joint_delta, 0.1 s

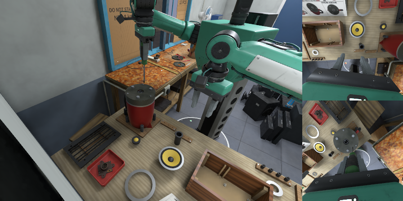R joints 107 21 -84 89 106 -102 -104, 575 -38 386, 0 0 -100, -9 -100 0, 29. L joints 96 58 -80 116 -81 102 -110, 505 284 297, 0 0 -100, 20 -98 0, 50. Torso joints 598. Base. Camera 837 516 602, -39 -69 -61, -88 46 4

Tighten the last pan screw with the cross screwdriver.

R482508518511486490259471 L498500499500498498500500 T502 B500500500
